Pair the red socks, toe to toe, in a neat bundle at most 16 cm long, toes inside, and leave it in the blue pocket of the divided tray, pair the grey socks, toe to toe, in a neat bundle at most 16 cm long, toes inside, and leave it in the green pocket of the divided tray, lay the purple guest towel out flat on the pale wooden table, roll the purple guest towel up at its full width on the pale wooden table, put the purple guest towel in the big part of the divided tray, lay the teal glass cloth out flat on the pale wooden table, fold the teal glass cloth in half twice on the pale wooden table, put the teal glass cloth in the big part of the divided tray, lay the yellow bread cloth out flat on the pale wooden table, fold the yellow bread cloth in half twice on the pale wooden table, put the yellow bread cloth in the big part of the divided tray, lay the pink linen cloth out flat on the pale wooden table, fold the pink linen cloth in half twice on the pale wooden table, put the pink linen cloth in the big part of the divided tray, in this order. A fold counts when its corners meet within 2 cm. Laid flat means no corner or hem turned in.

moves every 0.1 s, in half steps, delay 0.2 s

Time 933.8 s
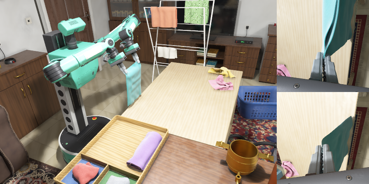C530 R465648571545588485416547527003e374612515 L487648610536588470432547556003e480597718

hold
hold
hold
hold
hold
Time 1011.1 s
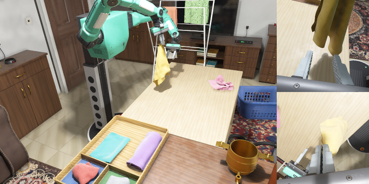C530 R531617614520598507409521463002e456528553 L548660648464554424410500543040e546597774

R495498497500468500500 L486510484498498500503e511502485
R495496497500470500500e506520482 L488508484498498500500
R495496497500470500500e505518485 L488508484496498501495
R495496497500470500500 L488506482
R495498497500470500500 L486506483498500500500e506522491
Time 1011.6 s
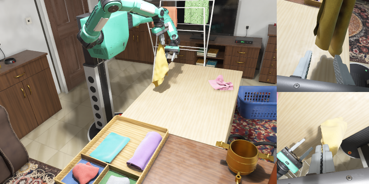C530 R531616613517598512423521440002e456533547 L546663644464551422409500542043e549598771

R497496495500470500500 L486506483496500501500
R495498495500468500500 L486508484
R495496495500468500500 L486506483496498501500
R495498495500470500500 L486506483
R495498497500472500500 L486508483498500500503
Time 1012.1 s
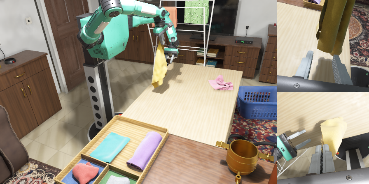C530 R531616612513598516442521421002e457539542 L543665640464549420409500541038e550603768

R495498497500476500500e507514492 L489506486498500500500
R498498498500482500500e505508495 L492504491498498500496
R498498498500490500500
L496498499
L498498498
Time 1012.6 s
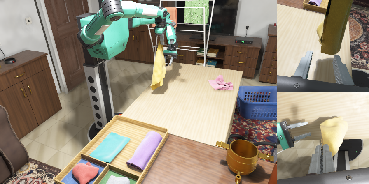C530 R531616611509598519460521411002e459542541 L541667637465547419408501540037e551604766

hold
hold
hold
hold
hold
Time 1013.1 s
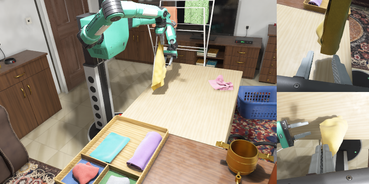C530 R531616611509598519461521410002e459542540 L541667637465547419408501540037e551604766

hold
hold
hold
hold
hold
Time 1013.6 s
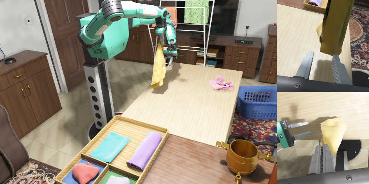C530 R531616611509598519461521410002e459542540 L541667637465547419408501540037e551604766

hold
hold
hold
hold
hold
